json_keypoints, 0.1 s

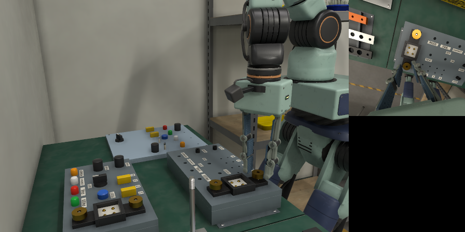R 369 231 73, 1 -1 -100, 52 -86 1, 33. Base. Camera 713 704 348, -31 -91 -28, -94 33 -3
{"arm": {"points": [368.0, 231.6, 193.1, 355.1, 253.5, 72.9, 382.2, 208.5, 73.2]}, "base": [0.0, 0.0, 0.000]}

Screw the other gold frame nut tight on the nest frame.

{"arm": {"points": [368.8, 230.9, 192.1, 363.6, 239.6, 72.1, 373.7, 222.4, 72.0]}, "base": [-0.1, 0.1, 0.000]}
